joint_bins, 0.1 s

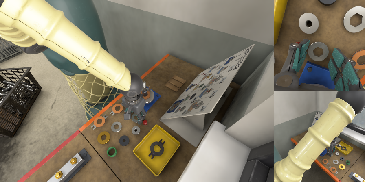R joints 136 11 24 117 -47 -33 -47, 641 -89 28, 0 0 -100, -99 -17 0, 58. Torso joints 609. Base. Camera 874 -261 588, -47 40 -79, 71 70 -7

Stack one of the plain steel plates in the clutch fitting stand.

128 128 128 128 128 128 128 132 128 128 128 128
